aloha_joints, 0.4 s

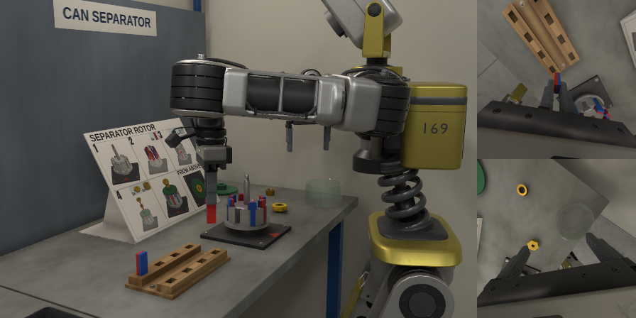R joints 100 120 -91 133 -88 100 -102, 203 -442 1001, 0 0 -100, -90 -44 0, 110. L joints 97 28 -100 111 93 -82 -73, 381 64 966, 0 1 -100, 42 -91 0, 11. Torso joints 430. Base. Camera 114 1056 1248, 20 -96 -19, -98 -20 0
[1.694, 0.482, -1.741, 1.929, 1.629, -1.432, -1.272, 0.10, 1.752, 2.090, -1.581, 2.329, -1.536, 1.737, -1.781, 1.00, 0.430, 0.000, 0.000, 0.000]

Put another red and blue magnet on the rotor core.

[1.717, 0.298, -1.710, 1.859, 1.674, -1.439, -1.456, 0.00, 1.754, 2.088, -1.574, 2.329, -1.530, 1.744, -1.779, 1.00, 0.429, 0.000, 0.000, 0.000]
